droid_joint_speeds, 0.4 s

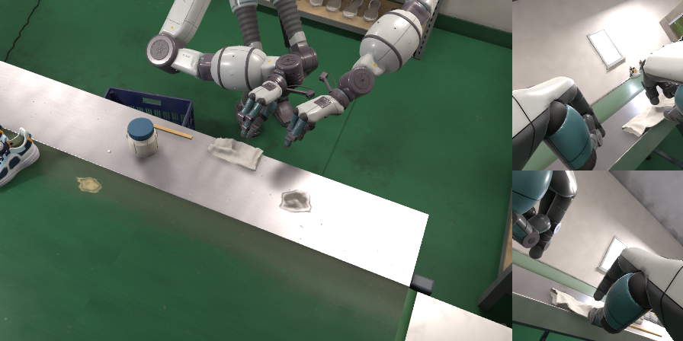R joints 65 44 -43 116 -39 -109 81, 747 -405 843, 45 -64 -63, 27 -57 77, 6, tips 21 40 153, 23 77 155, 9 55 93. L joints 128 10 -111 74 39 7 58, 856 -320 878, 22 -58 -79, -28 74 -62, 0, tips 30 -55 100, 26 -59 153, 8 -54 93. Torso joints 302. Camera 1679 -796 1997, -55 25 -80, 37 93 4

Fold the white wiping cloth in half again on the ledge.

[-0.10, 0.09, 0.44, 0.18, 0.71, 0.19, -0.36, 1.00, 0.002, 0.014, -0.002, 0.003, -0.015, -0.002, 0.000, 0.000, 0.000, 0.00, 0.00, 0.00, 0.00, 0.00, 0.00, 0.00, 1.00, 0.000, 0.000, 0.000, 0.000, 0.000, 0.000, 0.000, 0.000, 0.000, 0.000]
